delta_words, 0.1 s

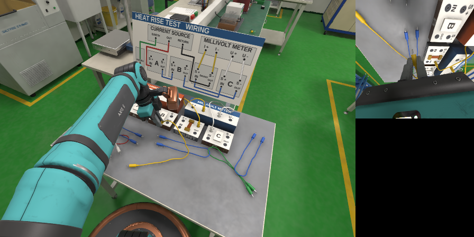R -65 539 438, 34 94 -5, 14 0 99, 11. Camera 1484, 1 76 65, 100 -2 0

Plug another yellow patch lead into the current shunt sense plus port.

R right 30 up 13 away 33 ccw 10 tipright 15 close 11
